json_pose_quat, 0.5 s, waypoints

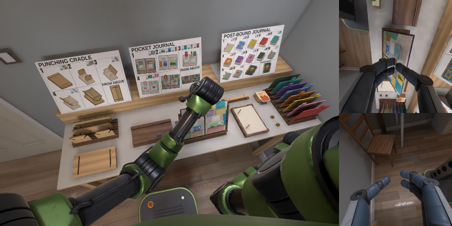R 59 -604 998, -71 -1 -71, 3 100 -4, 21, tips 0 -20 145, 12 18 147, -12 18 146. L 480 -214 1094, 5 -8 -100, 100 6 4, 0, tips 0 8 145, 12 -7 146, -12 -6 146. Base. Camera 100 -16 1704, 52 -9 -85, -18 -98 0
{"right": {"position": [0.059, -0.604, 0.998], "rotation": [0.382, -0.020, -0.924, 0.012], "gripper": 0.021, "thumb": [0.000, -0.020, 0.145], "index": [0.012, 0.018, 0.147], "middle": [-0.012, 0.018, 0.146]}, "left": {"position": [0.480, -0.214, 1.094], "rotation": [0.046, 0.684, 0.728, -0.013], "gripper": 0.000, "thumb": [0.000, 0.008, 0.145], "index": [0.012, -0.007, 0.146], "middle": [-0.012, -0.006, 0.146]}, "base": [0.000, 0.000, 0.000]}

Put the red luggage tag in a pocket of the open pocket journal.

{"right": {"thumb": [0.000, -0.020, 0.146], "index": [0.012, 0.019, 0.147], "middle": [-0.012, 0.019, 0.146]}, "left": {"position": [0.490, -0.217, 1.083], "rotation": [0.049, 0.684, 0.727, -0.011], "thumb": [0.000, 0.003, 0.143], "index": [0.012, -0.003, 0.145], "middle": [-0.012, -0.002, 0.145]}}
